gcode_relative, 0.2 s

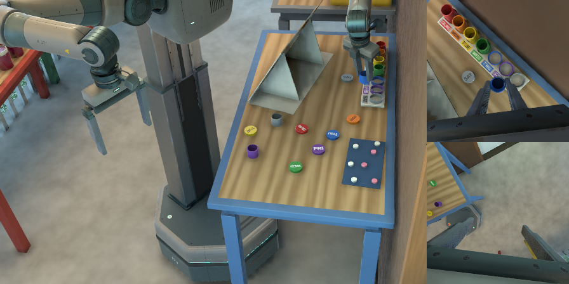R 410 -532 459, 0 0 -100, 0 -100 0, 128. L 436 449 92, 1 23 -97, 100 -8 -1, 39. Base. Camera 1394 -998 1356, -59 44 -67, 67 73 -11

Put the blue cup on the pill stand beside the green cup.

T1 G91 G1 X-0.1 Y0.3 Z0.1
T2 G91 G1 X2.3 Y37.1 Z-3.5 A0.0 B0.0 C0.0 S28.8
